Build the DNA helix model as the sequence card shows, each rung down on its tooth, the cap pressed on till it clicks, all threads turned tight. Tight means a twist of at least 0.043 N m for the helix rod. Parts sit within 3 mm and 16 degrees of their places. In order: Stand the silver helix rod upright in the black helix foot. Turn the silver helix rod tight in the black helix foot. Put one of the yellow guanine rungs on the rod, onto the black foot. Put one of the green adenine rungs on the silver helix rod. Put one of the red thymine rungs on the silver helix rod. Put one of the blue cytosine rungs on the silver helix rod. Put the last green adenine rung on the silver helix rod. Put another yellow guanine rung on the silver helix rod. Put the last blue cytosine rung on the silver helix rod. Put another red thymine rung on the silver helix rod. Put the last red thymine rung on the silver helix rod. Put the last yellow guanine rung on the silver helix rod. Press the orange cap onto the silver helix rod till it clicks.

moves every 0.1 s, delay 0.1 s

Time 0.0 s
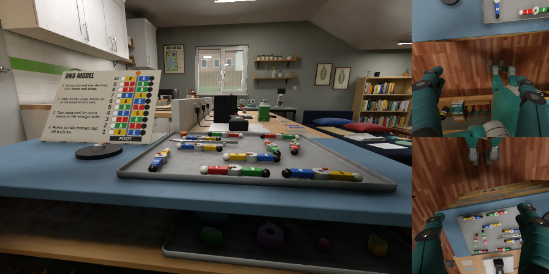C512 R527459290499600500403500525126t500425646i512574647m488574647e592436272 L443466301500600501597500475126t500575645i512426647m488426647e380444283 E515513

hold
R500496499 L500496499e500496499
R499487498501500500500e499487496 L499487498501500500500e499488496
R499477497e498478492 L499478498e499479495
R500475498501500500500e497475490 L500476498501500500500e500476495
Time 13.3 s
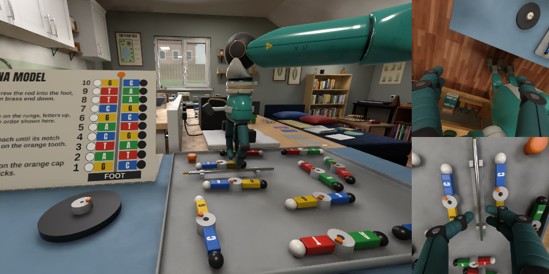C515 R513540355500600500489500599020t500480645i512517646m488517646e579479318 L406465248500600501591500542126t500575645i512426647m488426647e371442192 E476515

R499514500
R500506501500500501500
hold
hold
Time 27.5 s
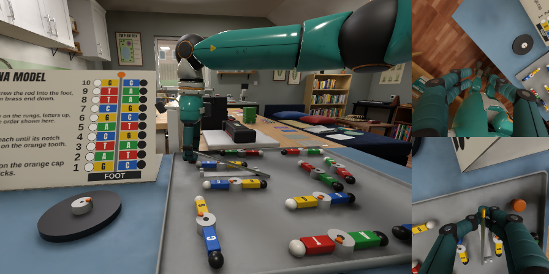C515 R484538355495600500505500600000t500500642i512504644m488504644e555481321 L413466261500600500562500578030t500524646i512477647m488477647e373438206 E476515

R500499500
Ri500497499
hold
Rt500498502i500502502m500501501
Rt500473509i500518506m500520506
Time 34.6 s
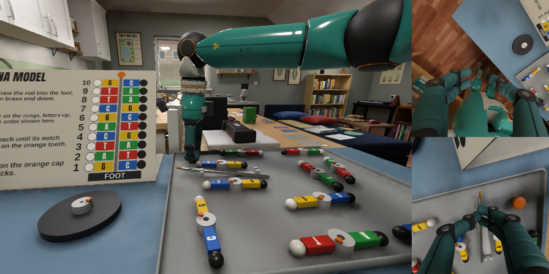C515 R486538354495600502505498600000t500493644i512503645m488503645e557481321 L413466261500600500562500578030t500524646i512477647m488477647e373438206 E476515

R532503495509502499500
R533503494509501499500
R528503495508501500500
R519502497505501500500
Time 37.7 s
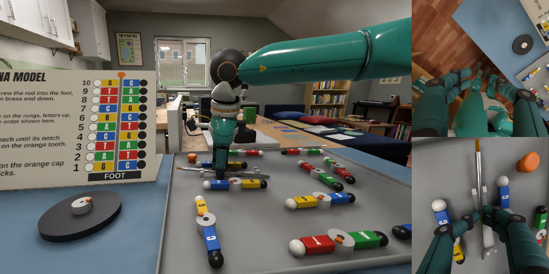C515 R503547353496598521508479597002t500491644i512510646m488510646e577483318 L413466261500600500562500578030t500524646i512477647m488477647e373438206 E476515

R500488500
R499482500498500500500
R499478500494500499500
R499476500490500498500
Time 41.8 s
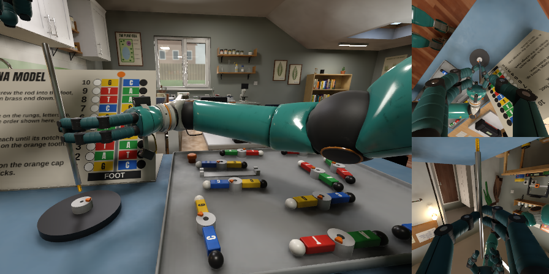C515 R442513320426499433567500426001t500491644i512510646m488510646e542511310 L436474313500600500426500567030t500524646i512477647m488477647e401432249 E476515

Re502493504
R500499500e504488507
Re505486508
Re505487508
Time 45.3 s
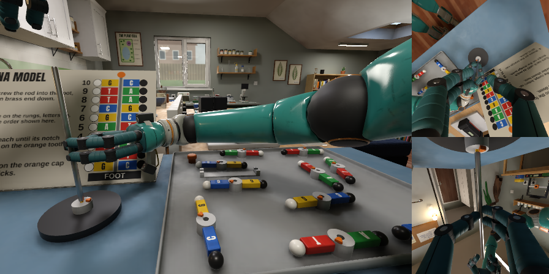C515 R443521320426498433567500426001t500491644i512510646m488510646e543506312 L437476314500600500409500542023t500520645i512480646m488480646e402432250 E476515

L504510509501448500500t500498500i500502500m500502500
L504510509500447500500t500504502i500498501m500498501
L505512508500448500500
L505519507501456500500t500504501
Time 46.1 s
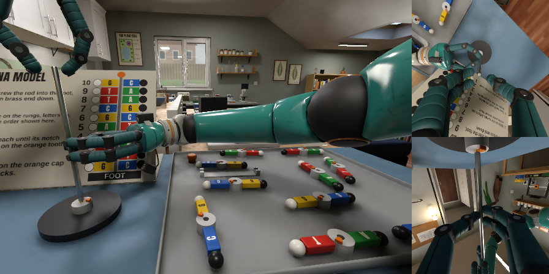C515 R443521320426498433567500426001t500491644i512510646m488510646e543506312 L440490320500600500426500433022t500520645i512481647m488481647e406433254 E476515

hold
hold
Rt500511495i500491496m500490495 L501500499t500495500i500505500m500505500
Rt500501500i500499500m500499500
Rt500498500i500501500m500501500 L501500499t500495500i500505500m500505500
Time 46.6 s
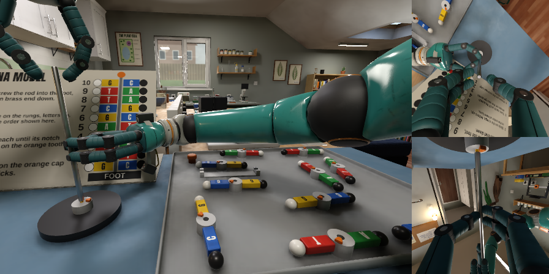C515 R443521320426498433567500426002t500491644i512510646m488510646e543506312 L440492320500600500426500433021t500519645i512482647m488482647e406434254 E476515

Rt500497500i500502500m500502500 L500500499500501500500t500495500i500505500m500505500
Rt500497499i500503499m500503499 Lt500495500i500505500m500505500
Rt500495500i500505500m500505500 L500500500500502500500t500495500i500505500m500505500
L500500500500503500500t500495500i500501500m500505500
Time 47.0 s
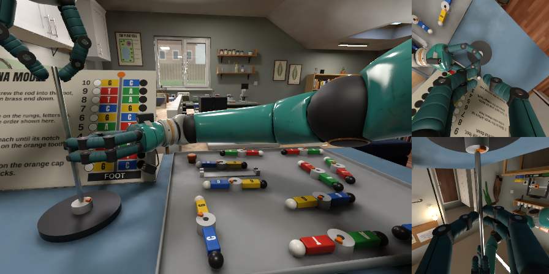C515 R443521320426498433567500426007t500488645i512513646m488512646e543506312 L440491320500600500426500433008t500513645i512487647m488488647e406434254 E476515

Rt500496501i500503501 L500500500500505500500t500495500m500505500
Rm500501500 L500500500500513500500t500495500m500505500
L501501501499523500500t500495497i500507497m500504498
L502501502499538500500t500490494i500513495m500508496
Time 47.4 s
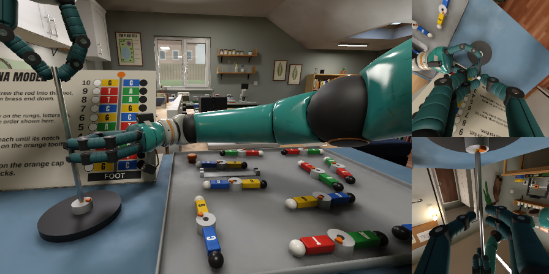C515 R443521320426498433567500426016t500483645i512517647m488516647e543506312 L440491320500600500419500441000t500507646i512487647m488493647e405434254 E476515

L503501502500552500500t500485491i500517493m500511494e501504503
L504500501500558500500t500484491i500516493m500510494
L504499500500559500500t500483490i500518492m500510494
R500500500 L504500499499558500500t500481488i500519491m500510494
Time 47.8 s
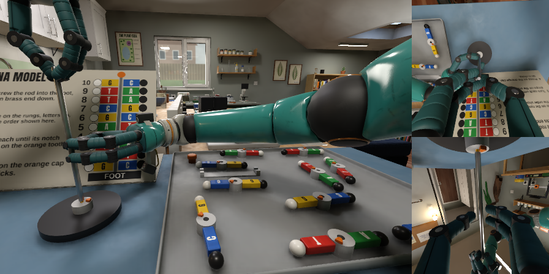C515 R443521320426498433567500426016t500483645i512517647m488516647e543506312 L441492320500600500400500507000t500506644i512490646m488499644e406437255 E476515

L504500499499559500500t500480488i500520491m500510494
L504499498499559500500t500480488m500511494
L503499497500559500500
L502499496500559500500i500520490
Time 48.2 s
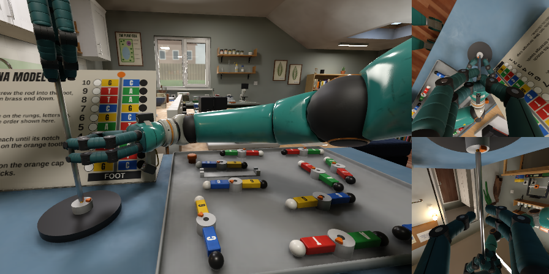C515 R443521320426498433567500426016t500483645i512517647m488516647e543506312 L443492320500600500441500581000t500505644i512490646m488500643e405440256 E476515

L502500496499559500500
L501500496499559500500
L500500496500559500500
L499500496500558499500
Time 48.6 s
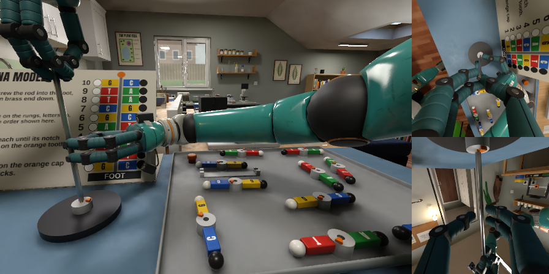C515 R443521320426498433567500426016t500483645i512517647m488516647e543506312 L444492319500600500525500597000t500505644i512490646m488500643e404443257 E476515

L498499496499558500500e497503499
L498499497499559500500e498501499
L497500498500560500500
L497500498500559499500
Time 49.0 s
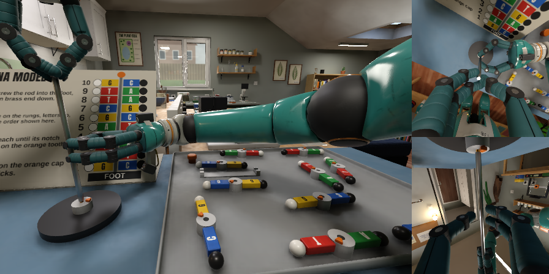C515 R443521320426498433567500426016t500483645i512517647m488516647e543506312 L443492317500600500590500543000t500505644i512490646m488500643e402445256 E476515

L496499499499559500500
L496499500499558500500
L497500500499559500500
L497500501500559500500
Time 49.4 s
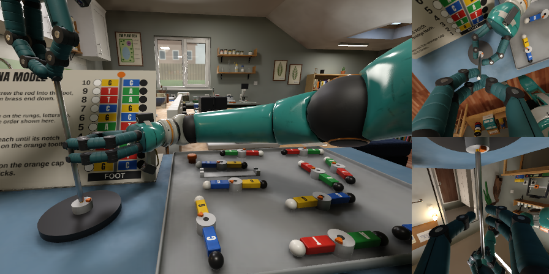C515 R443521320426498433567500426016t500483645i512517647m488516647e543506312 L442492317500600500591500459000t500505644i512490646m488500643e401448256 E476515

L497499502500559500500
L497499503499559500500
L498499503499557500500
L499499503499548500500
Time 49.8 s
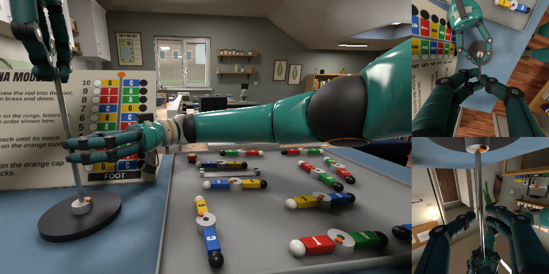C515 R443521320426498433567500426016t500483645i512517647m488516647e543506312 L440492318500600500527500404000t500505644i512490646m488500643e401450257 E476515

L500500502500536500500
L500500501500520500500
L500499501500507500500
hold
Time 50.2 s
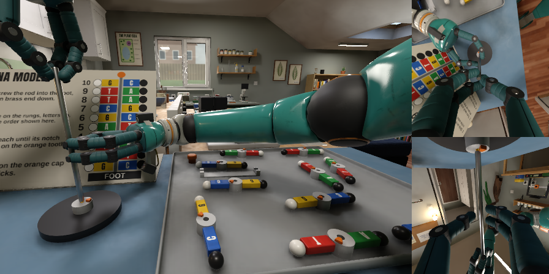C515 R443521320426498433567500426016t500483645i512517647m488516647e543506312 L440492319500600500474500404000t500505644i512490646m488500643e402451258 E476515

hold
Lt500485492i500516493m500508496
L500499500500499500500t500495498i500506498m500503499
L500499500500498500500t500501500i500499500m500499500
L500500500500495500500t500502500i500498500m500498500
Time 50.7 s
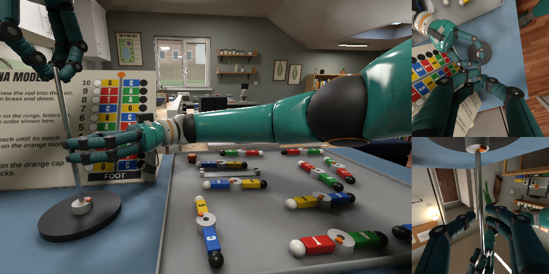C515 R443521320426498433567500426016t500483645i512517647m488516647e543506312 L440492319500600500473500404000t500506644i512490647m488500644e402451258 E476515

L500500499500487500500t500503499i500497499m500497499
L500500499500476500500t500503500i500496500m500496500
L501500498500461500500t500507501i500494500m500490502
L501500497500449500500i500497500m500490503e498494497
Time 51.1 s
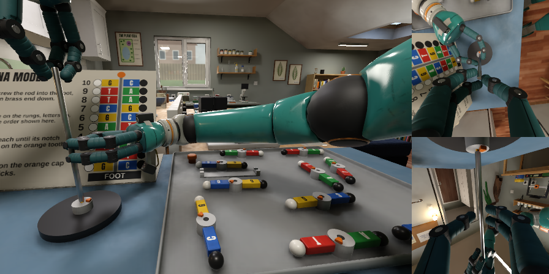C515 R443521320426498433567500426016t500483645i512517647m488516647e543506312 L440492318500600500500500400002t500510644i512486646m488496643e402451258 E476515

L502500497501444500500t500505501i500499500m500491503
L502500497501443500500i500501500m500494502
L503500498500442500500t500502500
L503500499500442500500
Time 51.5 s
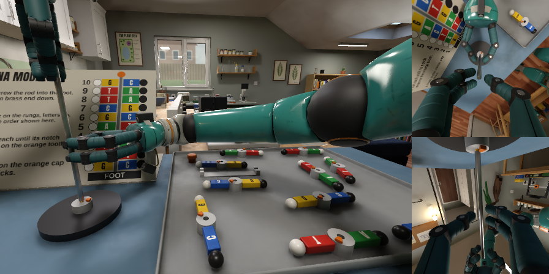C515 R443520320426498433567500426016t500483645i512517647m488516647e543506313 L441492317500600500574500433014t500516645i512484647m488486646e401449257 E476515

L503500500500443500500
L503500500501443500500m500499500
L503500500501442500500e502492499
L503500501500442500500
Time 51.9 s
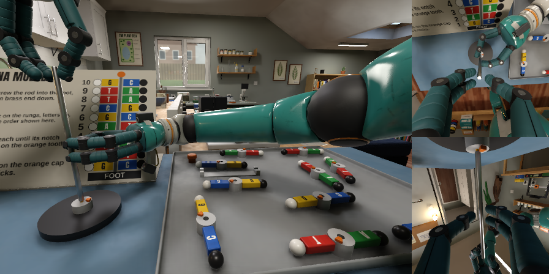C515 R443521320426498433567500426016t500483645i512517647m488516647e543506313 L442492317500600500599500511015t500517645i512484647m488485647e401447257 E476515

L502500502500442500500
L502501503501442500500
L501500503501443500500
L501499503500443500500
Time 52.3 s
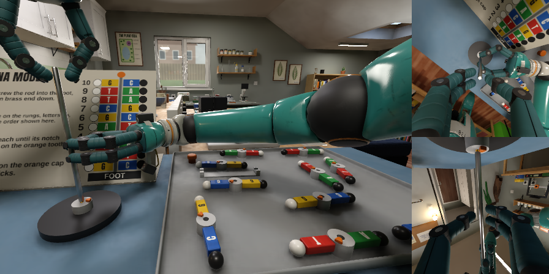C515 R443521320426498433567500426016t500483645i512517647m488516647e543506312 L443492318500600500557500582015t500517645i512484647m488485647e403444256 E476515

L500499503500442500500
L500500503500442501500
L499500503500442501500e504492499
L498500503501443500500
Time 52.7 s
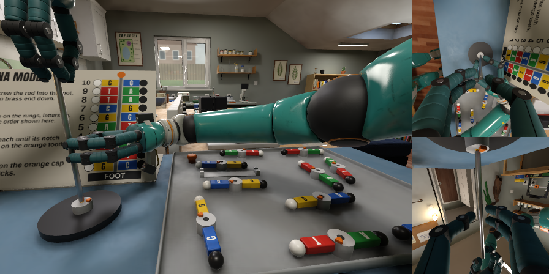C515 R443521320426498433567500426016t500483645i512517647m488516647e543506312 L443492319500600499475500597015t500517645i512484647m488485647e404442257 E476515

L497500502501443500500
L497500501501443500500
L497499501501443500500
L497500501500442500500
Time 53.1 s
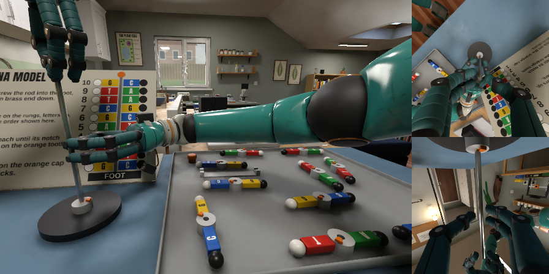C515 R443521320426498433567500426016t500483645i512517647m488516647e543506312 L442492320500600500411500545015t500517645i512484647m488485647e405439256 E476515

L496500500500442500500e502490497
L497500499501444500500
L497500499501453500500
L498499499500465500500
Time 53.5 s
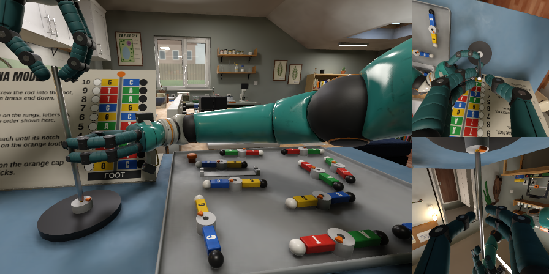C515 R443520320426498433567500426016t500483645i512517647m488516647e543506313 L441491320500600500406500465015t500517645i512484647m488485647e406435255 E476515

L499500499500481500500
L500500500500493500500
L500500500
hold
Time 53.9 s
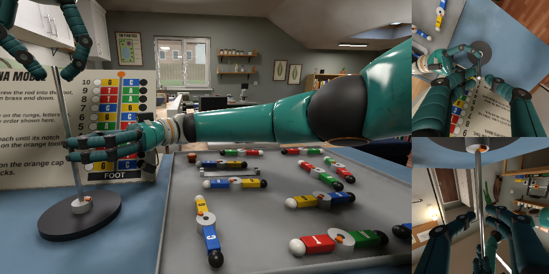C515 R443520320426498433567500426016t500483645i512517647m488516647e543506313 L440491320500600500418500443015t500517645i512484647m488485647e406434254 E476515

Lt500496500i500504500m500504500
L500500500500501500500i500505500m500505500
L501500500t500496500i500505500m500505500
L501500500500501500500t500496500i500505500m500505500
L500500500500502500500t500496500i500505500m500505500
